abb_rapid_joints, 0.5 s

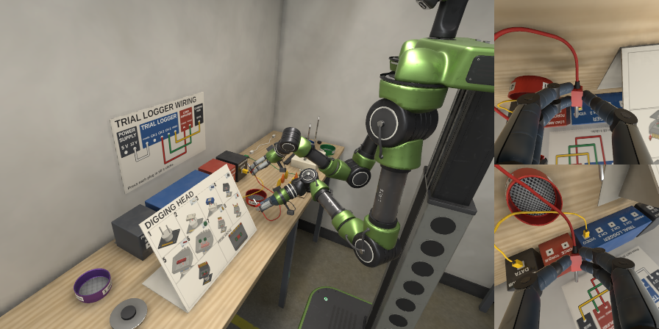R joints -34 10 114 -39 -106 -49, 565 5 173, 67 27 -69, 3 92 39, 10, tips 0 -15 144, 12 12 146, -12 12 146. L joints -39 -13 114 -62 -89 -53, 482 100 66, 70 -1 -71, 16 98 15, 10, tips 0 15 145, 12 -13 145, -12 -12 146. Torso joints 664. Base. Camera 128 976 766, 39 -79 -47, -89 -46 4
T_ROB_R: MoveAbsJ [-34.4,10.2,114.2,-38.5,-106.3,-48.5], vmax, fine, tool0;
T_ROB_R: g_MoveTo 9.8;
T_ROB_R: Set_thumb [0.0,-15.1,144.2];
T_ROB_R: Set_index [11.5,11.9,145.6];
T_ROB_R: Set_middle [-11.5,11.7,145.6];
T_ROB_L: MoveAbsJ [-39.0,-12.6,114.4,-62.4,-88.9,-53.3], vmax, fine, tool0;
T_ROB_L: g_MoveTo 9.9;
T_ROB_L: Set_thumb [0.0,14.6,145.1];
T_ROB_L: Set_index [11.5,-13.0,145.4];
T_ROB_L: Set_middle [-11.5,-11.9,146.2];
Set_torso [663.6];
Set_base [0.0,0.0,0.0];

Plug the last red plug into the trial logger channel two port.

T_ROB_R: MoveAbsJ [-19.7,13.3,105.9,-9.2,-102.3,-49.0], vmax, fine, tool0;
T_ROB_R: g_MoveTo 0.0;
T_ROB_R: Set_thumb [0.0,4.9,135.2];
T_ROB_R: Set_index [11.5,-5.1,137.6];
T_ROB_R: Set_middle [-11.5,-3.2,139.4];
T_ROB_L: MoveAbsJ [-33.3,3.3,104.9,-58.5,-97.3,-80.0], vmax, fine, tool0;
T_ROB_L: g_MoveTo 0.0;
T_ROB_L: Set_thumb [0.0,-4.2,137.3];
T_ROB_L: Set_index [11.5,3.4,137.7];
T_ROB_L: Set_middle [-11.5,5.5,138.2];
Set_base [-0.2,-0.2,0.0];
